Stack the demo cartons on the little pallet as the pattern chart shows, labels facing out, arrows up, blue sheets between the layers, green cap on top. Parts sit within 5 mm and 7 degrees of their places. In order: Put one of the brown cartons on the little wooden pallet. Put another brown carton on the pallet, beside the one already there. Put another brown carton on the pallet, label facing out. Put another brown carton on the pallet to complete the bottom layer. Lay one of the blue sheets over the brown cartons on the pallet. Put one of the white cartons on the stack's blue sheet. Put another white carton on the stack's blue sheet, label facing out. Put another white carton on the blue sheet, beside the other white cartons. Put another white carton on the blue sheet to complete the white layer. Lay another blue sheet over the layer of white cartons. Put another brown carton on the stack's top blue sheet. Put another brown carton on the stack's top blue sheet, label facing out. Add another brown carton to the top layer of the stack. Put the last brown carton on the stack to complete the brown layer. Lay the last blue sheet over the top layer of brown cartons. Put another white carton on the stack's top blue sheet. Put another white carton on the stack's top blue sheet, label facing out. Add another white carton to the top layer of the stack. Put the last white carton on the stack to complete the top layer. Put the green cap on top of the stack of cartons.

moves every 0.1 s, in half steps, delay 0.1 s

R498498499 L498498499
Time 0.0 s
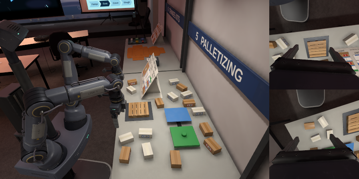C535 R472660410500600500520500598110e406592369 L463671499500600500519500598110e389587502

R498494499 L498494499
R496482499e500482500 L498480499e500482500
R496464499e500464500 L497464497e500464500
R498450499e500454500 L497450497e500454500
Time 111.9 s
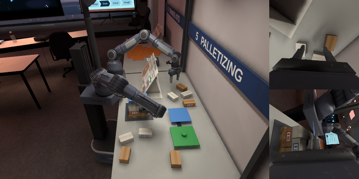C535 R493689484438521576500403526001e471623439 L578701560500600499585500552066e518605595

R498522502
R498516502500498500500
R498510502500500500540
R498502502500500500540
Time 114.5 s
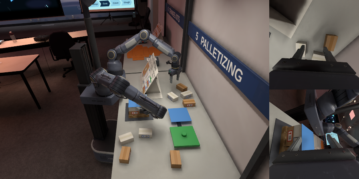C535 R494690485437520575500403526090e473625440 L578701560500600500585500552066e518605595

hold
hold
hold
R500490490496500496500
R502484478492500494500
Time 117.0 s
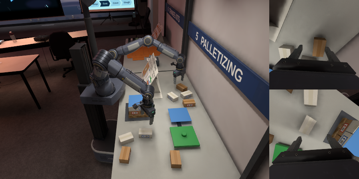C535 R510701447495600506450493586090e454590451 L592712573499600500585501552082e525620599

R502500494494500494500 L510506514
L502502506
hold
hold
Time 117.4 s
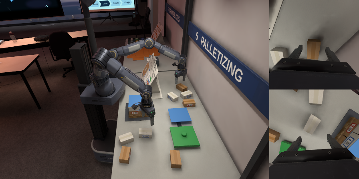C535 R511701445501600500450500586090e453589452 L595715576500600500586500552082e527624600

L498516500
L498536500498500500500
L498550502
L498548502
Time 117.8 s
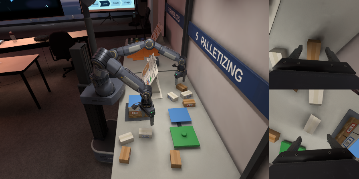C535 R511701445501600500450500587090e453589452 L595718576500600500586500552082e528626599

L498536502
L498522500500500500462
L498512500
hold
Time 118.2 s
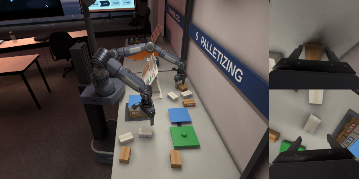C535 R511701445501600500450500587090e453589452 L595727576500600500586500552082e529632599

L498500502
hold
hold
hold
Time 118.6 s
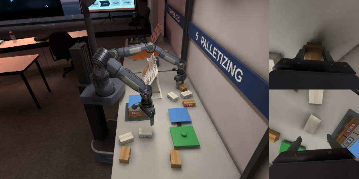C535 R511701445501600500450500587090e453589452 L595727576500600500586500552054e529633599

hold
L498480502
L496460500
L490430490
L480412476500504500500
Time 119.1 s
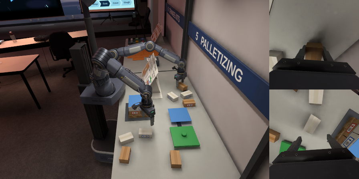C535 R511701445500600500450500587090e453589452 L595722576500600500586500552054e528630599

L466412456500508500500
L452426436500510500500
L442440424500512500500
L440448422500512500500
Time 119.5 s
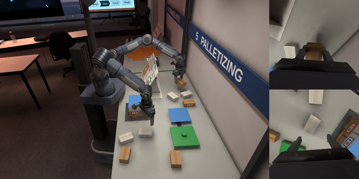C535 R511701445500600500450500587090e453589452 L587705565500600500588500547054e523615597

L440452422500512502500
L438452420498514502500
L436454422498514500500
L432458424500514500500
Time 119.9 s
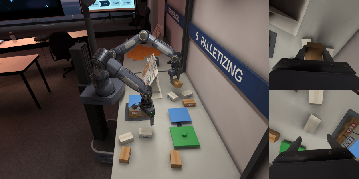C535 R511701445500600500450500587090e453589452 L575696548500600500593500538054e517605590

L426464426500514500500
L422468426500514500500
L416474430500514500500
L412482432500514502500
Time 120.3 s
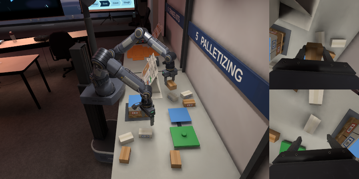C535 R511701445500600500450500587090e453589452 L559689532500600500596500528054e510597584

L408488438498516500500
L406494444498516500500
L404500446500514500500
L402506450500514500500
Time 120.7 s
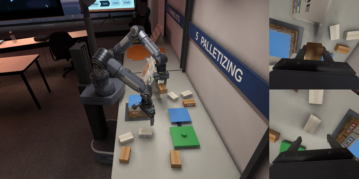C535 R511701445501600500450500587090e453589452 L540687519500600500598500517054e503592578

L398510452500514500500
L400510456500514500500
L402510458500514502500
L412510462498514502500
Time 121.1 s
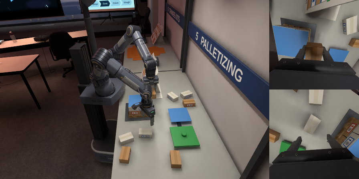C535 R511701445501600500450500587090e453589452 L519689508500600500600500507054e495589571

L434508472498510500500
L458504484500506500500
L480500494
hold
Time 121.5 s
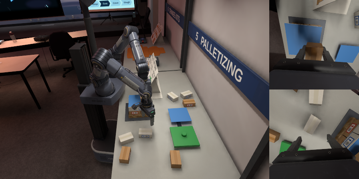C535 R511701445501600500450500587090e453589452 L507691502500600500600500501054e490588566

hold
L500510502
L500520502498500500500
L500528504
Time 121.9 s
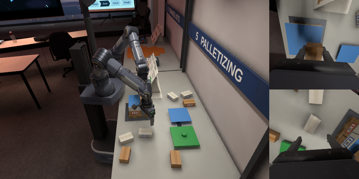C535 R511701445501600500450500587090e453589452 L507693502500600500600500501054e490589565

L500526504
L498522502
L498514502
L498508502
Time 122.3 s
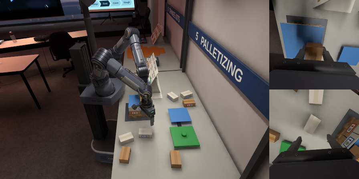C535 R511701445501600500450500587090e453589452 L507698502500600500600500501054e492591563

L498506502500500500514
L498502502500500500512
hold
hold
